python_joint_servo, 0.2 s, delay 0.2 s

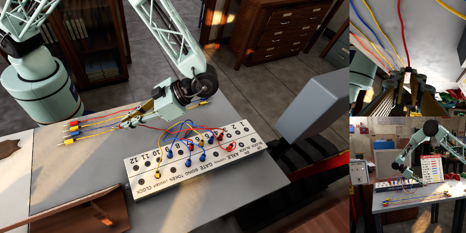R joints 46 48 89 -22 92 -17, 379 -538 104, -76 24 -61, -32 -95 3, 13. Torso joints 15. Base. Camera 361 -997 700, 27 56 -79, 93 -38 5
arm.servo_j([0.796, 0.839, 1.557, -0.385, 1.600, -0.293])
arm.gripper.move(0.013)
torso.move(0.015)
base.move(0.000, 0.000, 0.000)

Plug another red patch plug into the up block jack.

arm.servo_j([0.770, 0.773, 1.453, -0.265, 1.502, -0.247])
arm.gripper.move(0.000)
